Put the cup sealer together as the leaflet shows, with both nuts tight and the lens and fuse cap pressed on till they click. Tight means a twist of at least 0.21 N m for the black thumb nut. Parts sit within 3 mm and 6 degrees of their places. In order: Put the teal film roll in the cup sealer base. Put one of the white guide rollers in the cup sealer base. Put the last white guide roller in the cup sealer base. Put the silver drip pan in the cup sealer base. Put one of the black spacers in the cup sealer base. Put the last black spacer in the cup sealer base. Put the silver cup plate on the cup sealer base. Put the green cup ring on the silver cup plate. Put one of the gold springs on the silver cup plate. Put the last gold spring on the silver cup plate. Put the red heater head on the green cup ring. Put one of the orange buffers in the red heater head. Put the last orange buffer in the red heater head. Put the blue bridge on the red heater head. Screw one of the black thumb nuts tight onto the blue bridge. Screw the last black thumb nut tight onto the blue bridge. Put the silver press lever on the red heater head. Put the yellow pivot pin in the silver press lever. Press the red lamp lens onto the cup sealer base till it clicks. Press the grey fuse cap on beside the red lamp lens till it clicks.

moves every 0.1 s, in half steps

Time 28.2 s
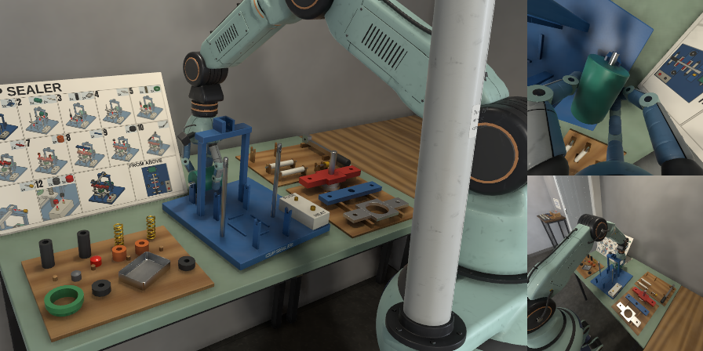C525 R471626510500600493438505579030t500444646i505503645m494503646e523514465

R500508500
R500506500
R503506499
R503504499
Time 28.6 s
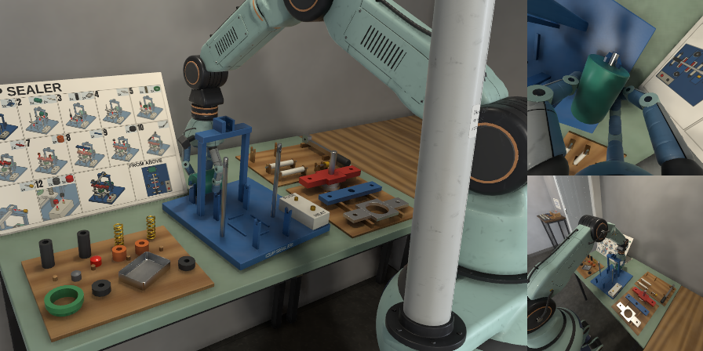C525 R471628510500600493438505579030t500444646i505503645m494503646e523515465

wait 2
R500502500t500517498i492492494m510491493
Rt500499500i499500500m501500500
Rt500498500i502501500m498501500
Rt500496501i504501500m496501500
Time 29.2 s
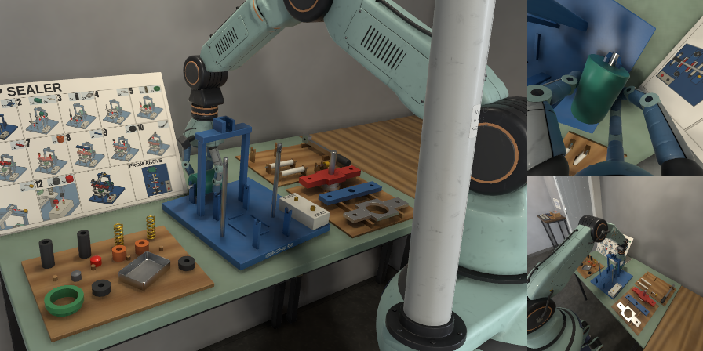C525 R471628510500600493438506579034t500442645i506505646m493505647e523516465

Rt500491500i514507500m486507499
Rt500478500i536520500m466519500
Rt500479500i545526501m455525500
R500500500t500487501m464521500
